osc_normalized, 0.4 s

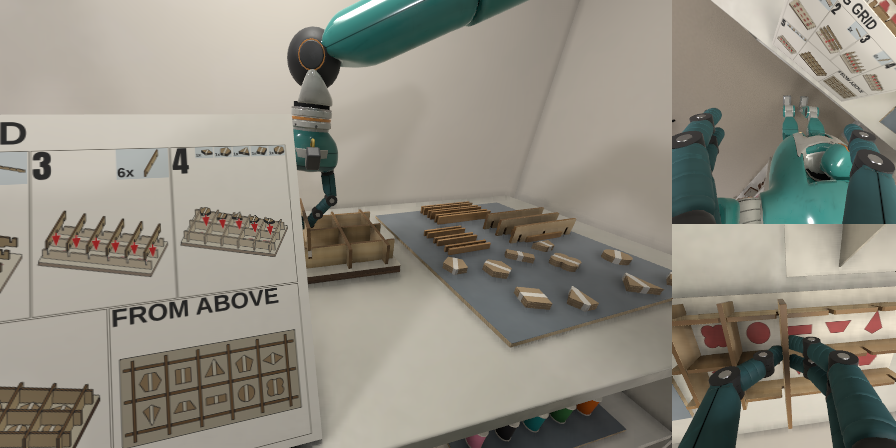R 475 -302 98, 6 8 -100, 55 83 10, 0, tips 0 -7 145, 12 9 147, -12 10 146. L 338 154 454, 0 0 -100, 0 -100 0, 126, tips 0 75 145, 12 -74 147, -12 -74 147. Base. Head -46 25. Camera 172 -66 266, 63 -65 -42, -72 -70 0

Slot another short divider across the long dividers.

[-0.009, -0.013, -0.002, -0.046, -0.044, -0.024, 1.00, 0.000, -0.007, 0.006, 0.000, 0.000, 0.000, 0.000, -0.006, -0.006, 0.000, 0.000, 0.000, 0.000, 0.000, 0.000, -1.00, 0.000, 0.000, 0.000, 0.000, 0.000, 0.000, 0.000, 0.000, 0.000, 0.000, 0.000, 0.000, 0.000, 0.000]
